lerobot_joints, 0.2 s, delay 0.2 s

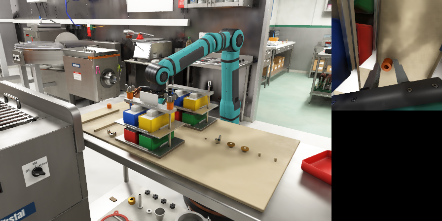R joints 27 3 104 -5 82 61, 569 -285 36, -19 -1 -98, 98 5 -19, 33. Base. Camera 1561 106 465, -88 -32 -34, -35 94 1
{"j1.pos": 27.3, "j2.pos": 3.4, "j3.pos": 104.2, "j4.pos": -5.4, "j5.pos": 81.8, "j6.pos": 61.1, "grip.pos": 30, "forward.pos": 0.0, "left.pos": 0.0, "turn_left.pos": 0.0}

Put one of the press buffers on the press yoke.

{"j1.pos": 27.3, "j2.pos": 3.4, "j3.pos": 104.2, "j4.pos": -5.4, "j5.pos": 81.8, "j6.pos": 61.0, "grip.pos": 3, "forward.pos": 0.0, "left.pos": 0.0, "turn_left.pos": 0.0}
